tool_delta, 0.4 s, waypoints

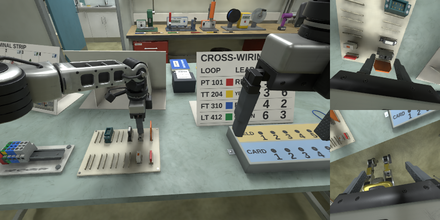R 168 160 169, 0 100 0, 100 0 -6, 110. L -88 397 441, 0 100 0, -6 0 100, 53. Base. Camera 468, 0 60 80, 100 0 0

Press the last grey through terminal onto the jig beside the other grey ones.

R500500500 L500500519501500499500 B500500500
